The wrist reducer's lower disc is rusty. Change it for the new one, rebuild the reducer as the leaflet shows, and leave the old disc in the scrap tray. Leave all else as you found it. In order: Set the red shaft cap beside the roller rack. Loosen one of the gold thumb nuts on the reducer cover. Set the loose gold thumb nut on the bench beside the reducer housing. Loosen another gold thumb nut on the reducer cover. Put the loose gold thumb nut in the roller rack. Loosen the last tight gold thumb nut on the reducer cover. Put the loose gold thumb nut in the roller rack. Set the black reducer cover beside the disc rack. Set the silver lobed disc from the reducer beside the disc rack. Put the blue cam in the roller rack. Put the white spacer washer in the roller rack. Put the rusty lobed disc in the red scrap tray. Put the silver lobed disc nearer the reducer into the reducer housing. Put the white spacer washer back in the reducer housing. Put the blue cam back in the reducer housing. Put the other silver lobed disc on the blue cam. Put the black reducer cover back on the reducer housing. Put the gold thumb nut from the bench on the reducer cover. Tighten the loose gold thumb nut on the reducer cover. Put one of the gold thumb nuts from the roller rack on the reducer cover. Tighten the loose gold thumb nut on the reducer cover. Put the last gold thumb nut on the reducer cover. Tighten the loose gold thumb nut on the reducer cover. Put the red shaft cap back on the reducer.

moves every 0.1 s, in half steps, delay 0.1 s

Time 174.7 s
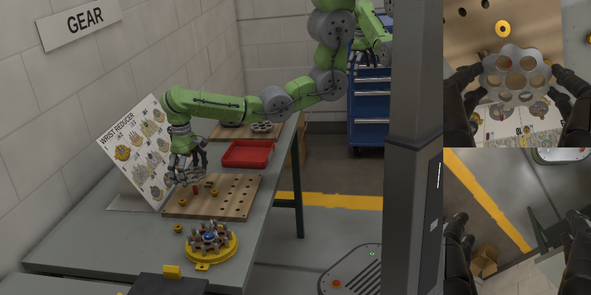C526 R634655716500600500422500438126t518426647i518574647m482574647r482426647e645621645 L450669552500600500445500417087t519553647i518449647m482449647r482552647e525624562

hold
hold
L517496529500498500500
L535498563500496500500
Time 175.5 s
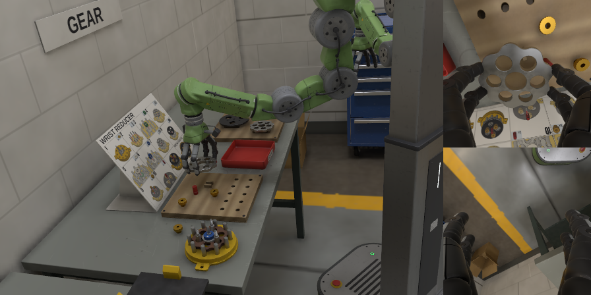C526 R634655716500600500422500438126t518426647i518574647m482574647r482426647e645621645 L461670573500600499448499414087t519553647i518449647m482450647r482553647e536628570

L548502592502494500500
L548502594502494500500
L550502594502496498500
L550500594502496498500e525504521
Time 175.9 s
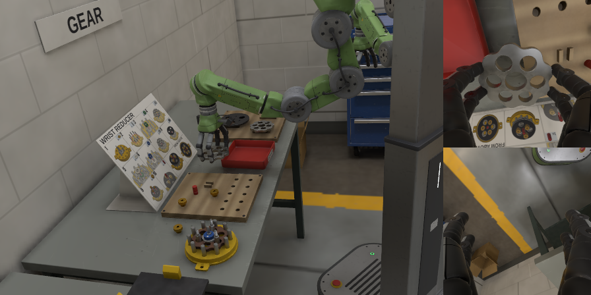C526 R634655716500600500422500438126t518426647i518574647m482574647r482426647e645621645 L471671594499600499452499412087t519553647i518449647m482450647r482553647e543631576

L552500594502494500500e523498521
L550500592502494500500e519500521
L550500592502496498500e513504523
L550500592502496498500e509506526
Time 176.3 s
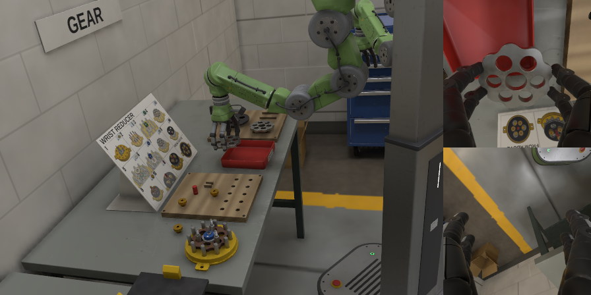C526 R634655716500600500422500438126t518426647i518574647m482574647r482426647e645621645 L482672614500600499456499410087t519553647i518449647m482450647r482553647e548632581

L548500592502494500500e505504528
L548500592502494500500
L550500592502496500500
L550500592502496500500
